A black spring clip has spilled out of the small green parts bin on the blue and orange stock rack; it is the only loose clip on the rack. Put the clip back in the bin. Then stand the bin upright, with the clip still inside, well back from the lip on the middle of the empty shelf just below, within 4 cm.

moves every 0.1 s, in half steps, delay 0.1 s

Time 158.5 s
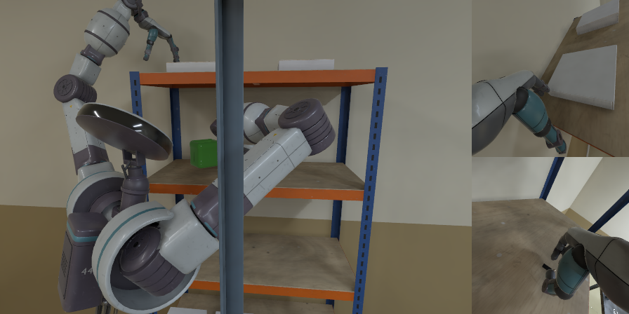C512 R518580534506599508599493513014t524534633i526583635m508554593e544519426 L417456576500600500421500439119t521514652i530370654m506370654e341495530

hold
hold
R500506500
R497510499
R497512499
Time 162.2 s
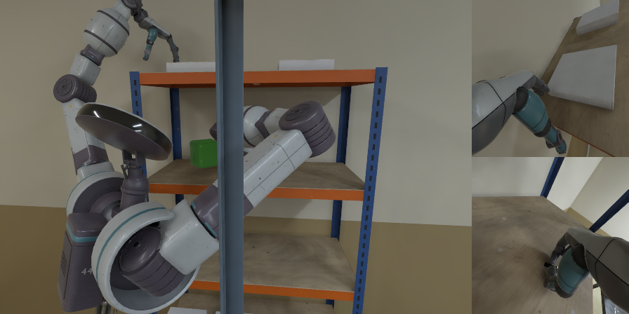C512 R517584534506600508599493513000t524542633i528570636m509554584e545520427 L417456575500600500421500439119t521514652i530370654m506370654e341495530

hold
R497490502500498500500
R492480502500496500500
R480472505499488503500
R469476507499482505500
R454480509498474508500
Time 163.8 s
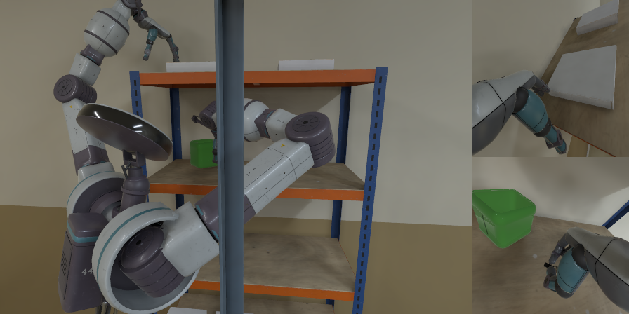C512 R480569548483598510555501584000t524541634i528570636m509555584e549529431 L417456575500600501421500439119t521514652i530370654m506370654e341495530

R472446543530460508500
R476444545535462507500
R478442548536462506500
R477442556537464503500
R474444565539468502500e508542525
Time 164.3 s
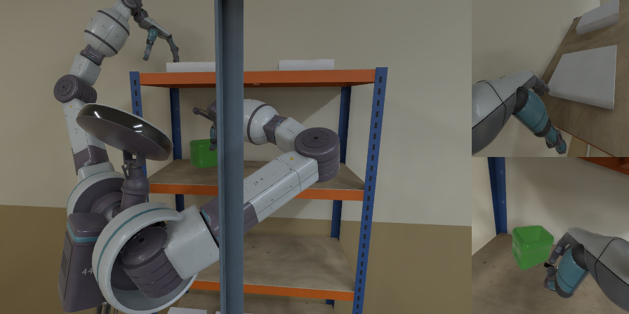C512 R472554560473592529524477594000t524541634i528570636m509555584e554540434 L417456575500600501421500439119t521514652i530370654m506370654e341495530

R468454575539474500500e498534536
R465460582537480496500
R462476581533488492500
R466484576528496492500
R472494566522502494500
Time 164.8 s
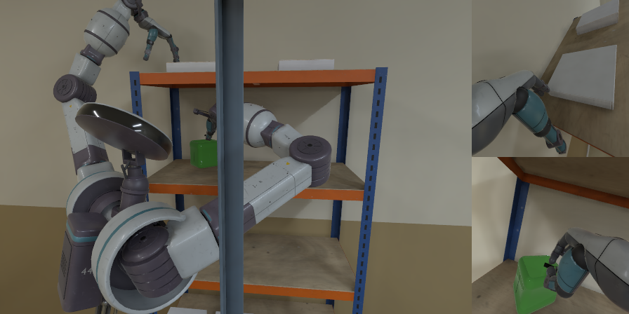C512 R464544580471582549508450587000t524541634i528570636m509555584e550545445 L417456576500600500421500439119t521514652i530370654m506370654e341495530

R477498551516506495500
R487500529510504497500
R495500510
hold
Rt502504498i500497499m500500499
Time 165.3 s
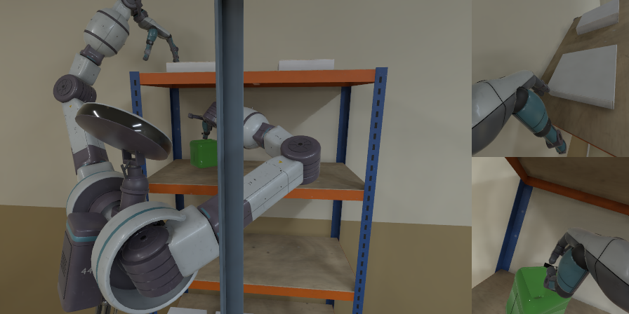C512 R460544588474579556508444583000t524541634i528570636m509555584e547546451 L417456576500600500421500439119t521514652i530370654m506370654e341495530

hold
hold
hold
R501500502
hold
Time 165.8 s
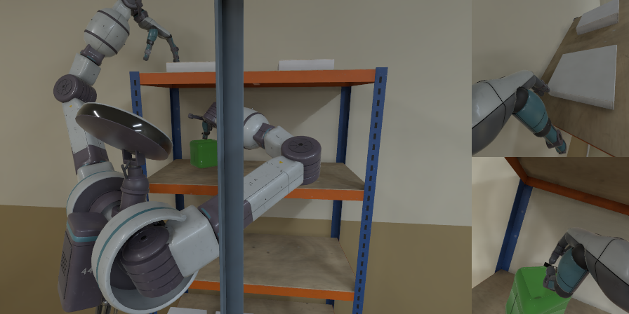C512 R461544588474579556508444583001t525541634i527570636m509555583e547546451 L417456576500600500421500439119t521514652i530370654m506370654e341495530

hold
hold
hold
R499504505498508504500
R497508511492518510500
R493514516486526511500
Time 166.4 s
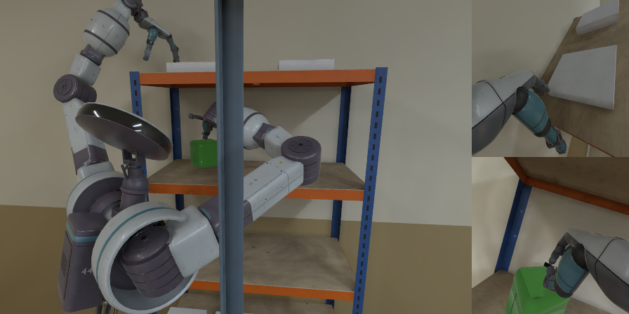C512 R461544588474579556510445583001t525541634i527570636m509555583e547546452 L417456575500600500421500439119t521514652i530370654m506370654e341495530

R492518519483528510500
R492524519478528506500
R495530515475528501500
R498532508473524493500
R497538502469518488500
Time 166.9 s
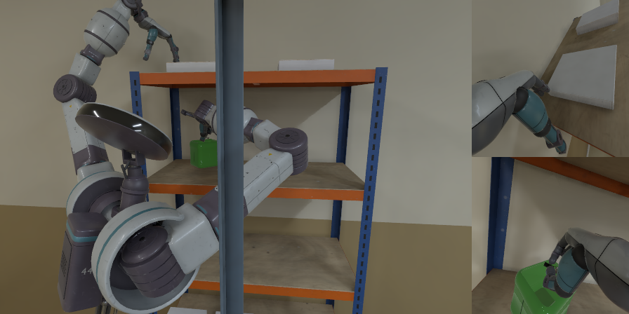C512 R460550592481586548534460585001t525541634i527570636m509555583e538539459 L417456575500600500421500439119t521514652i530370654m506370654e341495530

R498538497469510484500
R499534494473504481500e453452514
R501528495480500482500e460450503
R501518495485500486500t499504498e470460497
R500510496e482480501
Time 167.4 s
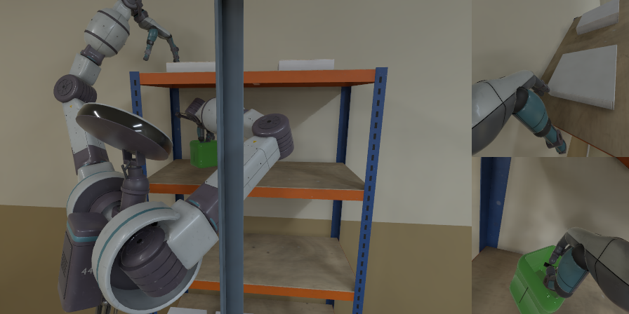C512 R460559591496596527537476590000t525541634i527570636m509555583e527529463 L417456576500600500421500439119t521514652i530370654m506370654e341495530

R499502498496500498500
R502502499
hold
hold
hold
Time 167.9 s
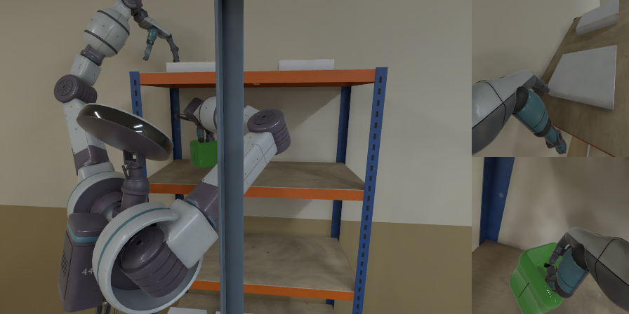C512 R461561590499597523536478591000t524542633i527570636m509555583e525526463 L417456575500600500421500439119t521514652i530370654m506370654e341495530

R497500499
R497500499
hold
hold
Rt501502499
Rt500501500i500499500e495490496
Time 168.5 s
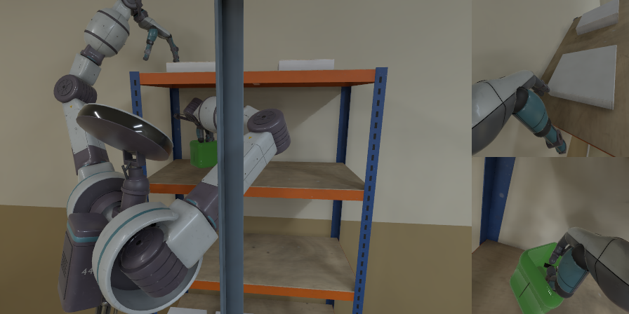C512 R460561590499597523536478591000t524542633i527570636m509555583e524526463 L417456575500600500421500439119t521514652i530370654m506370654e341495530

Rt500499500i500501500e494482490
hold
Rt500499500i500502500
Rt500497500i499506500m500500504
Rt500498500m500500507
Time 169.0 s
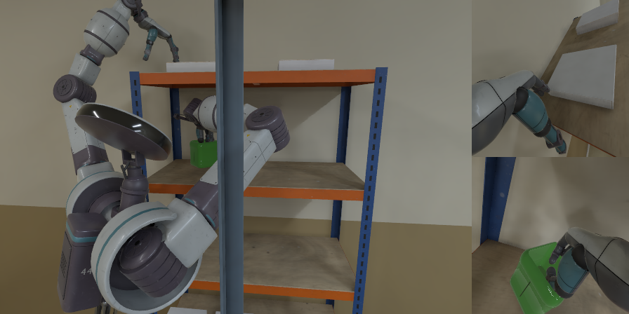C512 R460561590499597523536478591002t524541634i527571636m509555583e524524462 L417456575500600500421500439119t521514652i530370654m506370654e341495530

Rt500499500m500500507
R500498500502500499500t500502500i500501499m500500503
R499492503507498500500m500500503e504494491
R500484504515494502500e509488480
R502474508524490504500m500500503e521496473
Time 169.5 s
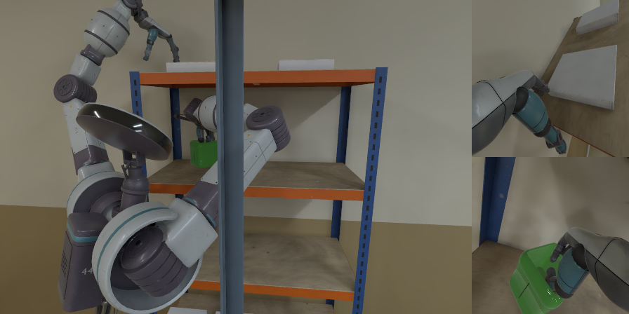C512 R460560590499597525535477591005t524540634i526576635m509554590e524523461 L417456575500600500421500439119t521514652i530370654m506370654e341495530

R503470510529488506500
R503466510533490508500
R498468508534492510500
R492464507537496511500
R486464504536502513500
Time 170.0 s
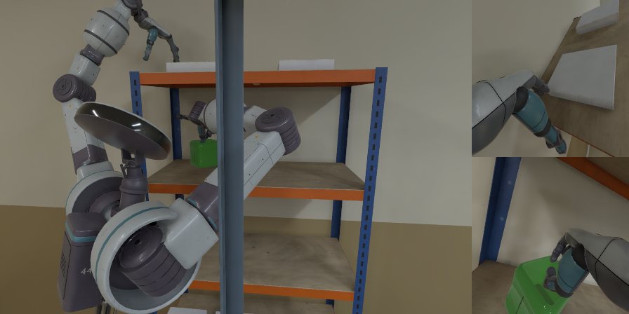C512 R460552593491587548530456585004t524541634i526576635m509554593e531525455 L417457575500600500421500439119t521514652i530370654m506370654e341495530

R479466496534508517500
R472470489529516518500
R466476483525522518500
R462482479519526519500
R464490479511528519500
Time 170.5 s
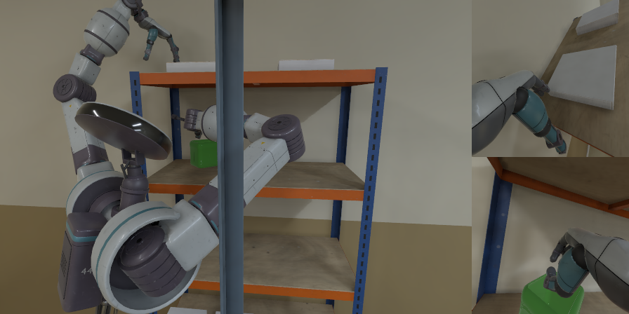C512 R455543593486570571544441567004t524541634i526576635m509554593e534530456 L417456575500600500421500439119t521514652i530370654m506370654e340495530

R466494478505528516500e457474526
R471496482501524513500e450454514
R476498484501520509500e450444502
R487496489500512504500e466458497
R494500494499506503500
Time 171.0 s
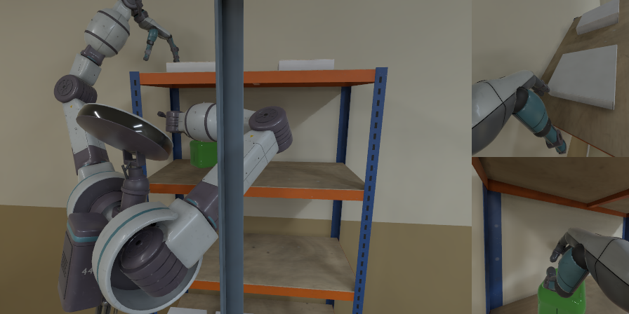C512 R448541588493564577565445552004t524541634i526576635m509554593e524523460 L417456576500600500421500439119t521514652i530370654m506370654e341495530

R502504499498502501500
hold
R504500502i500500501
Rt500496505i499505507m500500505
Rt500482516i498521517m499502523
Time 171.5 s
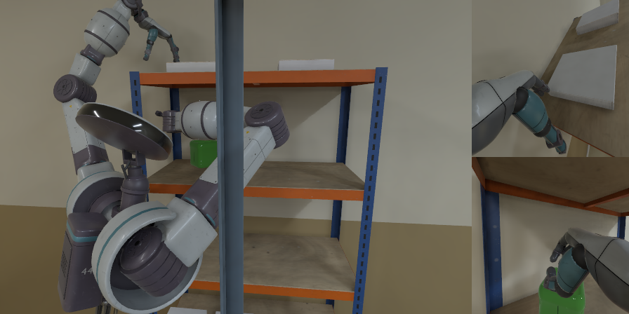C512 R448541588494564577567446551004t524541634i526576635m509554593e523521460 L417457576500600500421500439119t521514652i530370654m506370654e341495530

R496498498t501465520i501541518m497527550
Rt499455513i502542510m497567554
Rt498465504i505527502m498564536
Rt497479498m500544511
Ri503506499m501521500
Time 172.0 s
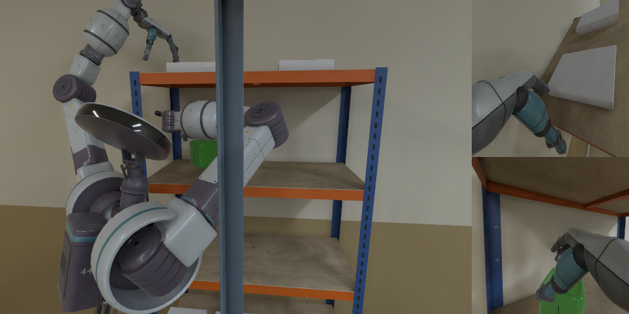C512 R447540587494564577567445551101t523495654i527624655m505609654e522521460 L417456575500600501421500439119t521514652i530370654m506370654e341495530

hold
Rt500501500i500501500m500501500
R493506500502504503500t500505501i500496500m500493500e486486499
R484516500502510508500t500508501i500493500m500489500e463468504
R472528500501516513500t500509501i500491500m500489500e444462512
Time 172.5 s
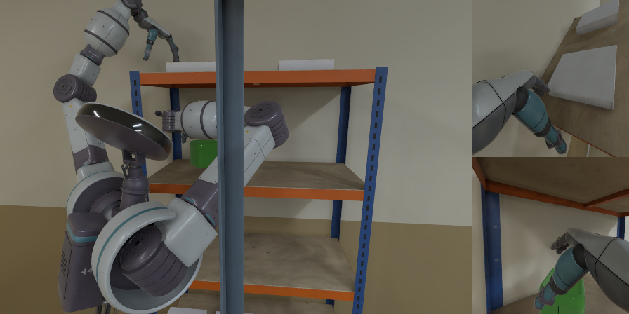C512 R446541587495563577569446549113t522490653i530625655m506623655e519518460 L417456575500600500421500439119t521514652i530370654m506370654e341495530

R467534499498520520500t500510500i500491500m500489500e437460515
R472540496492518526500t500510500i500490500m500489500e457484518
R487528494487512529500t500511500i500489500m500489500e483492506
R505522490478502529500t500511500i500489500m500489500e504492488
R520508486476494526500t500511500i500489500m500489500e519482465
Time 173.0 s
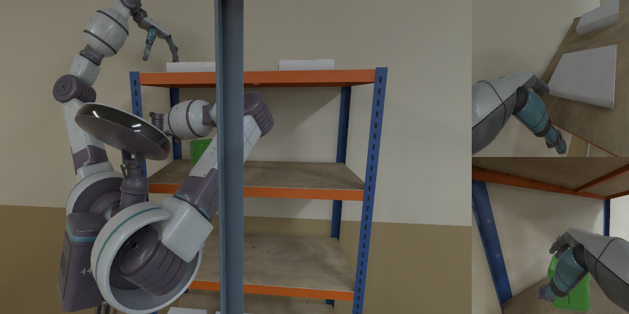C512 R440549587493566575583462541084t522504653i530611654m506608655e511514463 L416457576500600500421500439119t521514652i530370654m506370654e341495530

R525504483475488524500t500510500i500489500m500489500e524480458
R523506484477486523500t500510500i500489500m500489500e537498464
R519506489479486520500t500509500i500489500m500489500
R515520491481488516500t500509500i500489500m500494500
R513526495486492511500t500509500i500495500m500495500
